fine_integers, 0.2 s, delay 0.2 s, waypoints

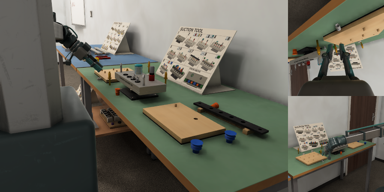R 744 -401 871, -15 -69 -70, 90 -40 19, 20. Base. Camera -391 -135 1109, 86 -39 -32, -41 -91 2
74364,-40107,87134,21254,12667,-7095,1987,0,0,0

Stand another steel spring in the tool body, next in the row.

76660,-39378,84134,19059,15373,-8865,1986,0,1,0
